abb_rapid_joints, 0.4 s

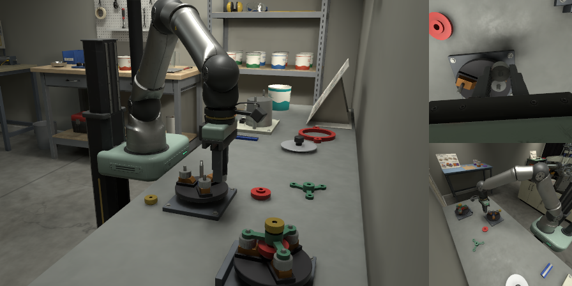R joints 39 33 -8 83 5 64 -48, 458 -404 953, 1 -1 -100, 1 -100 1, 28. Torso joints 449. Base. Camera 697 -1136 1271, -31 90 -30, 94 33 0
MoveAbsJ [38.7,33.0,-7.8,82.8,4.6,63.8,-47.5], vmax, fine, tool0;
g_MoveTo 27.9;
Set_torso [449.1];
Set_base [0.0,0.0,0.0];

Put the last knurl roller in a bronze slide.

MoveAbsJ [34.5,21.2,-7.7,99.2,3.1,59.6,-43.6], vmax, fine, tool0;
g_MoveTo 17.9;
Set_base [0.0,-0.2,0.0];
